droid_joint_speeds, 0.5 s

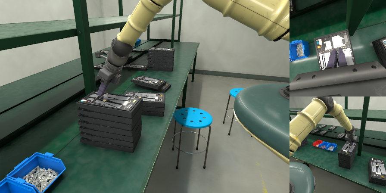R joints -41 57 -10 82 46 19 133, 605 410 966, 31 35 -88, 69 -72 -5, 8. Torso joints 779. Camera -134 579 1286, 81 -41 -42, -45 -89 0

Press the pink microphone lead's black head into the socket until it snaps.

[0.04, 0.02, 0.06, 0.01, 0.02, -0.06, -0.05, 0.92, 0.000]
